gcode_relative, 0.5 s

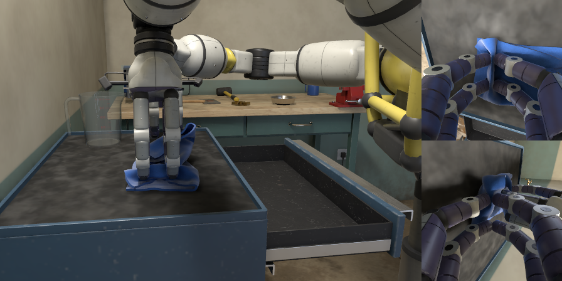R 670 25 1038, -27 80 -54, -17 51 84, 2, tips 30 -14 233, 29 13 234, -29 11 232, -29 -10 232. L 635 213 993, -9 29 -95, 30 -90 -31, 3, tips 30 16 233, 29 -13 233, -29 -14 233, -29 14 232. Camera 404 945 1242, 16 -96 -24, -99 -16 0

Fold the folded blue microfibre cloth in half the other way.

T1 G91 G1 X0.0 Y0.0 Z0.0 A0.0 B0.0 C0.0 S0.0
T2 G91 G1 X0.3 Y-3.5 Z-1.0 A-4.7 B-1.4 C0.0 S0.0
